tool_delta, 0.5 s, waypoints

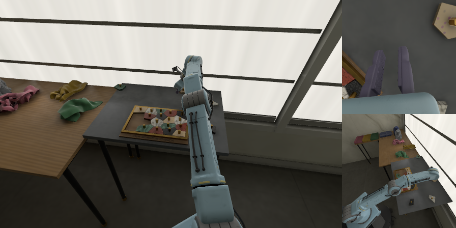R 52 534 863, -33 92 21, 54 0 84, 21. Base. Head -27 40. Camera 1446, 0 64 77, 100 0 0

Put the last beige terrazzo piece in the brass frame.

R505590516454532575500 B500500500
